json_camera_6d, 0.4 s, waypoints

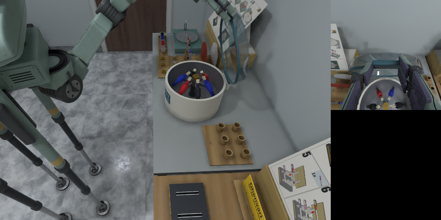R 205 -338 650, 76 38 52, 5 77 -63, 50. Base. Camera 732, 1 -64 -77
{"arm": {"position": [0.205, -0.338, 0.650], "rotation": [0.644, -0.513, -0.568, 0.054, 0.771, -0.635], "gripper": 0.050}, "base": [0.000, 0.000, 0.000]}

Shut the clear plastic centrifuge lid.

{"arm": {"position": [0.113, -0.310, 0.674], "rotation": [0.688, -0.481, -0.543, 0.040, 0.772, -0.634], "gripper": 0.045}, "base": [0.000, 0.000, 0.000]}
